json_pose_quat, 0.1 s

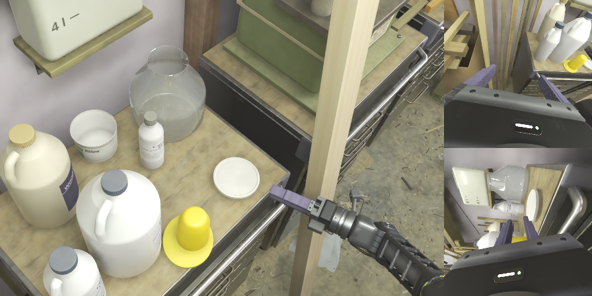R -20 -611 74, 86 -50 -10, -24 -23 -94, 28. L 374 -1 228, 42 -70 -57, -84 -54 3, 110. Camera 226 -75 1064, -10 -55 -83, -99 4 10
{"right": {"position": [-0.020, -0.611, 0.074], "rotation": [0.236, -0.469, 0.573, -0.630], "gripper": 0.028}, "left": {"position": [0.374, -0.001, 0.228], "rotation": [0.234, 0.780, -0.421, 0.398], "gripper": 0.110}}

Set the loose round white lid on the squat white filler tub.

{"right": {"position": [-0.023, -0.615, 0.061], "rotation": [0.260, -0.415, 0.624, -0.609]}, "left": {"rotation": [0.235, 0.781, -0.421, 0.398]}}
